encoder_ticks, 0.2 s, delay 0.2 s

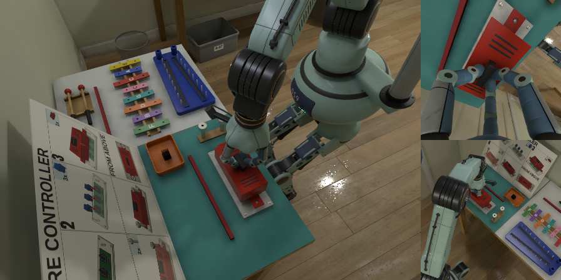R joints -33 21 100 -8 50 -150, 396 266 888, 0 0 -100, -99 -14 0, 8, tips 0 -20 146, 5 4 145, -8 4 144. Torso joints 185. Camera 573 555 1420, -19 -56 -81, -94 33 -1
1670,2287,3188,1960,2615,339,8,0,-20,146,5,4,145,-8,4,144,185

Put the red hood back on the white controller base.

1670,2291,3190,1960,2610,340,0,0,-2,138,0,-10,138,-6,-7,140,185
